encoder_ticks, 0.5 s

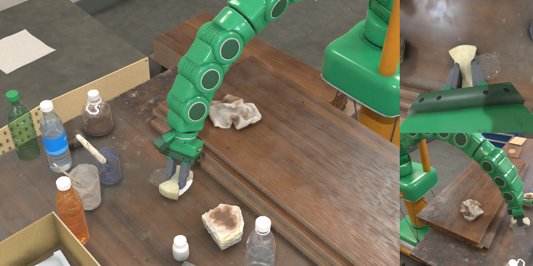R joints -71 21 -12 14 24 14 147, 65 840 18, -12 32 -94, 93 37 0, 25. Camera -768 1446 1138, 56 -47 -68, -65 -76 -2
1241,2287,1912,2203,2323,2212,3724,25

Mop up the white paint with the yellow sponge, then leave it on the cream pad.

1232,2284,1907,2208,2332,2208,3730,19
